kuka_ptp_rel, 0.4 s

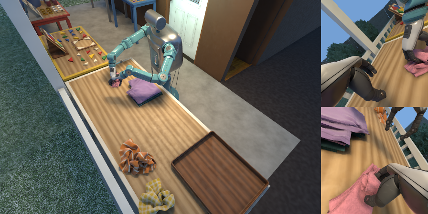R joints 88 -10 -71 38 71 -67 -15, 616 78 832, -10 -18 -98, 50 84 -20, 44, tips 15 17 124, 21 76 125, 4 76 125. L joints 71 49 -45 92 63 -61 8, 654 269 932, 19 -8 -98, -90 39 -20, 54, tips 15 -12 125, 21 -81 125, 4 -81 125. Torso joints 214. Base. Camera 820 1421 1970, -31 -56 -77, -90 44 4

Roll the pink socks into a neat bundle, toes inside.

R: PTP_REL {A1 4.17, A2 6.51, A3 -4.49, A4 10.84, A5 5.96, A6 2.49, A7 6.76}
R: GRIP(43.7)
L: PTP_REL {A1 -0.31, A2 -0.17, A3 -0.16, A4 -0.32, A5 -0.14, A6 0.35, A7 -0.14}
L: GRIP(54.7)
SET_torso({t1 2.6})
